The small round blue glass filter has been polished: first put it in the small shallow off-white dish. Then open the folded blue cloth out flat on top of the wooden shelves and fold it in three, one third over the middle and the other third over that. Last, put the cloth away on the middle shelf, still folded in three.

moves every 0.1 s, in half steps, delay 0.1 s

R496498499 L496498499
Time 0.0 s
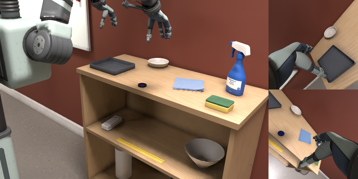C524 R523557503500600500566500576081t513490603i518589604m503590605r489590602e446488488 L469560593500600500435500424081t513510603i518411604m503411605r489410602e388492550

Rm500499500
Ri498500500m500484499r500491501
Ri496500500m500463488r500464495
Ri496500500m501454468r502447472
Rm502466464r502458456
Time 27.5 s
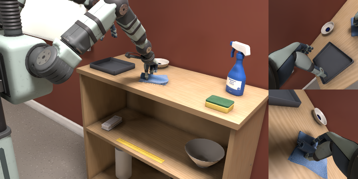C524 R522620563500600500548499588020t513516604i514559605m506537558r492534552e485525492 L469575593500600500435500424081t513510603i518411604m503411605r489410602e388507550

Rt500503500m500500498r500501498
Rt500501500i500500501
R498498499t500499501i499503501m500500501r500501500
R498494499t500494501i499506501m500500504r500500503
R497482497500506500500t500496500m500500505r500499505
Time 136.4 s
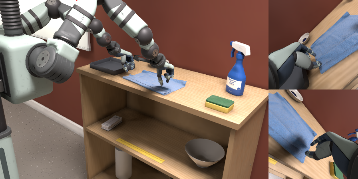C524 R536610522509599508573488568012t513522604i512557606m506536563r492534555e468515497 L496609567523597493429512431012t513478605i513443606m505463562r492466555e408538571

hold
hold
R491502501497500501500t499501500i500498500 L501502492497500501500t500498500i500501500
R485506505496500505500t500502500i501496499 L505506485497500503500t500496500i500503500
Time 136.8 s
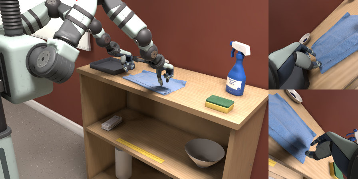C524 R536610522510599510572486567012t513522604i512557606m506536563r492534555e468515496 L496609567524597494429513431012t513478605i513443606m505463562r492466555e408538571

R478510513493498508500t500506499i501492498m500500498r500500499 L509512480494502506500t500496499i500503499
R472514518490498509500t500502500i500497500m499500500r500501500 L513514477493504508500t500492498i501508498m500500499r500500499
R470516519490498509500t500503501i500498501 L514516473490504509500t500497500i500503500m500501500r500501500
R470514517490500509500t500502501m500500501r500500501 L512514472490504509500t500498500i500501500m500501500r500501500
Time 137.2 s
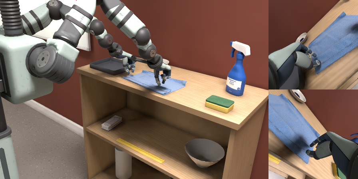C524 R532612524505600505572493569005t513526604i513551604m505536562r492534555e466516499 L498611563520598490428508431005t513473604i513448605m505463562r492466555e411540568

R476512515493500508500t500504499i500496499r500499500 L511512476493504508500t500495499i500505499m500500499r500500499
R481508510494498504500t500501500i500499500 L506508483496502505500t500501500i500499500m500499500r500499500
L503504491t500497499i500503499
R495498502 L499500497498500499500t499503501i499498501m500500501r500500501
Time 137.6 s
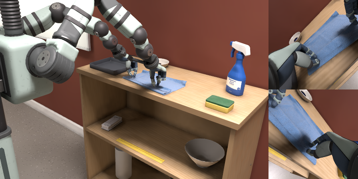C524 R527615527500600500572500569002t513529604i513549605m505536562r492533555e463517502 L501614558514598485426500433000t513469604i513451604m505464562r492466555e414542565

Li500499501
hold
Lt500501500
R498502499 L496502499
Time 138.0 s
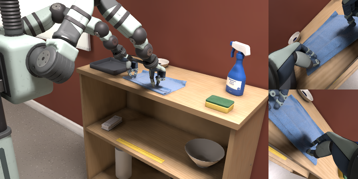C524 R527615527500600499572501570003t513527605i513550606m505536562r492533555e463517503 L501614558514598484426499433003t513472605i513450605m505463562r492466556e414542565

R498508499 L496506499
R498514499 L496512499
R497516501 L496514499
R497514501 L496514499
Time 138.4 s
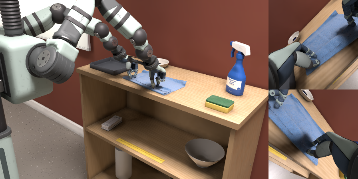C524 R527617527500600499572501570003t513527605i513550606m505536562r492533555e464518503 L501616558514598484426499433003t513472604i513450605m505463563r492466556e415543565

R497510501 L496508499
L496504499
hold
hold
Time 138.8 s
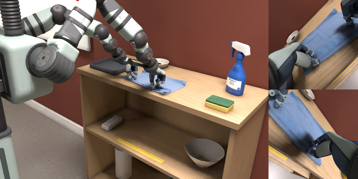C524 R527619528500600499572501570003t513528605i513550606m505536562r492533555e465519504 L501618557514598484426499433002t513472604i513450605m505463563r492466556e415544565

Rt499500500
Ri500501500 Li499500500
R496502499
R496502499503500499500 L498502499
R498502499503500497500t499497500i499503500 Lt499504501i499497500
R500502500t499496500 L499502502i499496500
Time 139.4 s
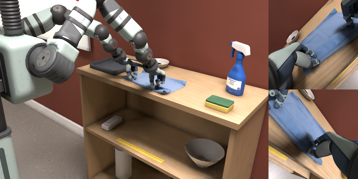C524 R527619527500600500572499569002t513529604i513551605m505536563r492533555e465519504 L501618557514598484426499433003t513472604i513450605m505463563r492466556e415544565

R501502503t499495500i499504500 L501502503t499505501i499495500
R503502503t499493500i499506500 L502502505t499506500i499493500
R503500503i499506500 L502502505
R503500503t499492500i499508500 L502502505t499507499i499492500
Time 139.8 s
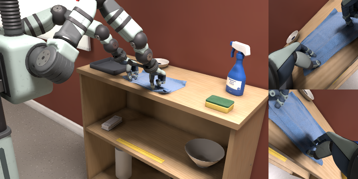C524 R527619528501600501572499570008t513525604i513554605m505536563r492533555e466519504 L502618558514598484426499433009t513476605i513446605m505463563r492466556e415545565

R503502503t499492500i499507500 L501500503
R503500503t499491500i500508500 L501500503t499507500i499491501
R501500503t499491500i500508500 L501502503i500492500
R502500505t500491500i501509500 L503502503t501502500i500491500
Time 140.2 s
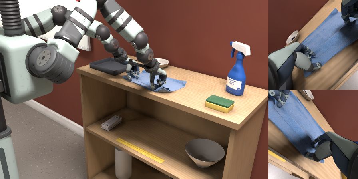C524 R528619529501600501572499570019t512517604i512561605m505536563r492533555e466520504 L502618559514598484426500433019t512483604i512439605m505463563r492466556e416545564

R502500505499500502500t500491500i500509500 L502502505t501502500i500491500
R502500505i500507500 L502500505i500492500
R503500503t500493500i500507500 L502502505t500504500i500492500
R502500505t500501500
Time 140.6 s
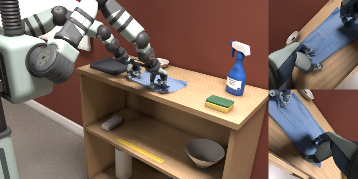C524 R529620530500600501572500570033t512508604i513570605m505536563r492533555e467520504 L503618560514598484426500433026t512486604i513431605m505463563r492466556e416546564

Rt501504501i500503501 L501500503i500496501
R499500502i500500501 Li500498501
Ri500498501 Li500500501
Rt500502500i500497500 L497502501i500502500
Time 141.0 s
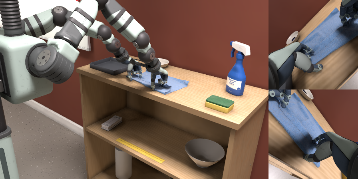C524 R530619530500600501572499570032t513510605i513572605m505536563r492533555e467520504 L504618560514598484426500433030t512488604i513427605m505463563r492466556e416546564

Rt500501500i500497500 Li500503500
Ri500496500 Li499503500
Ri500496500 Li499504500
R496496499t500503500 L496496501
R497488501t501508499i501492500m500500498r500501499 L497488501t500499500i500501500
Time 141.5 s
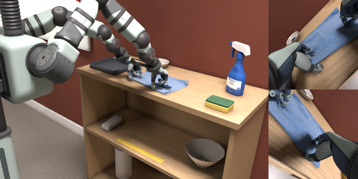C524 R530619530500600501572499570029t513511605i512570605m505536563r492533555e467520504 L504618560514598484426500433029t512489604i512430605m505463563r492466556e416546564

R499480502t501513498i501487499m500500497r500500497 L499482502t500498500i500503500
R499476502t500514498i501487498 L499478502i501502500
R499482502501500498500t500512498i501489498m500500497r500500498 L499484502t501494500i501506500m500500499r500500499
R501490504t499495501i499503501m500500502r500500503 L499490502503500499500t500498500i500502500m499500500r499500500
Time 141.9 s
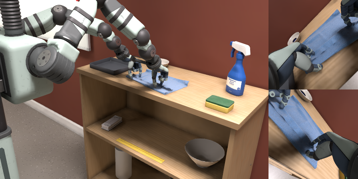C524 R530616531500600501572499570008t513525603i514556604m505536560r492533553e466519504 L504615561514598484426499433026t512487604i513433605m505463563r492466556e416544564

R501496504501500498500t499492502i499505502m500500502 L501496503503500497500t500496500i500504500m499500500r500500501
R501498503501500498500t500495502i499503501m500500503 L501498504t500497500i500505500m500500501r500500501
R501498503t500501500i500498500 L499498504t500496500i500505500m501500500
R501496503503500497500t501508498i501492498m500500499r500501498 L499496504503498499500t500496500i500505500
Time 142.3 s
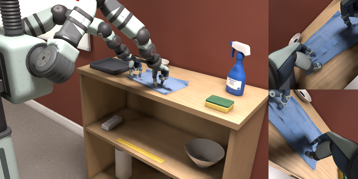C524 R531616531501600501572498570014t513521605i513558605m505536562r492533556e465519504 L505615561515598485426501433019t513482604i513438606m505464562r491466556e416544563

R501496504t500503500i500498500m500500501r500501500 L499496502503498497500t500496500i500505500
Rm500500501 L499498502i500506500
R501498503501500498500t500503500i500497500m500501500r500499500 L499498502501500498500t500496500i500506500
R501498504t499500500i500499500m500501500r500499500 L499498504503500499500t500496500
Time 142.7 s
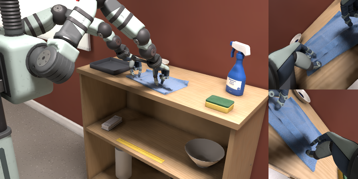C524 R532615532503600502572496569009t513525604i513555605m505536562r492534555e466519504 L506614562516598487426503432012t513478604i513445606m506464562r491466556e416544563

R501498504501500498500 L499498502t500496500i500503500
Rt500504499i500496499 L499498502501500498500t499500500r500500499
Rt500499500i499500500 Lt500496499i501506498m500500499
Lt500498500i500500499m499500500
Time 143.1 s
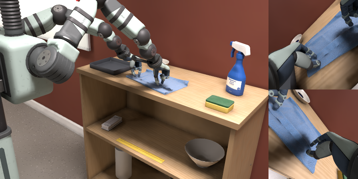C524 R532615533504600503572495569005t513527604i513552605m505537562r492533555e466519504 L506614563517598488426504432006t513475604i513449606m506464562r491466556e416544563

Rt500503499i500497499 L496498499i500499500
Rt501509498i501491498m500500497r500500498 Lm500500501
Rt501511497i502489497
Rt500496501i499504501m500500501r500500501
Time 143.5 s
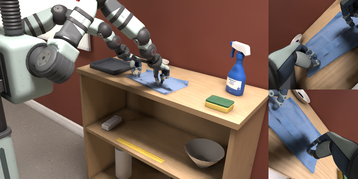C524 R532615533504600503572495569000t513532603i514547604m506537560r492533554e466519504 L506614562517598488426504432004t513473604i513449605m505463563r491466555e416544563

Rt499494502i499505502
R496502499i499506502m500500502 L496504499
R495508496t500497501i500503501 L496508499i500499500
R492514493 L496514499
